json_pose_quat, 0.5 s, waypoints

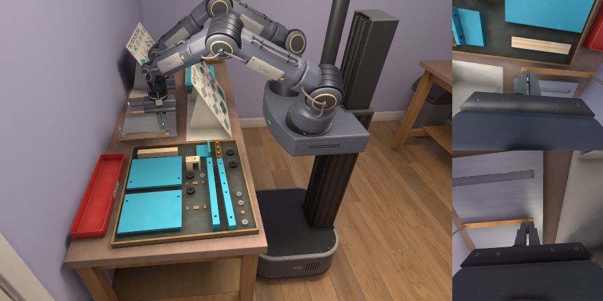R 601 -201 73, 0 0 -100, -100 -7 0, 5. L 586 38 101, 0 0 -100, 100 6 0, 5. Base. Camera 430 979 713, -7 -78 -62, -100 9 0
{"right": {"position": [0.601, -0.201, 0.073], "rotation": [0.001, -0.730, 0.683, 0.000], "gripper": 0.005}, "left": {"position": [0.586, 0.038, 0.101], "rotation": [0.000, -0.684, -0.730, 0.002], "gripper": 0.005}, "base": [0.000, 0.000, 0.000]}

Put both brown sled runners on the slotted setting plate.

{"right": {"position": [0.601, -0.202, 0.072], "gripper": 0.001}, "left": {"position": [0.586, 0.037, 0.101], "gripper": 0.000}, "base": [-0.001, -0.097, 0.001]}
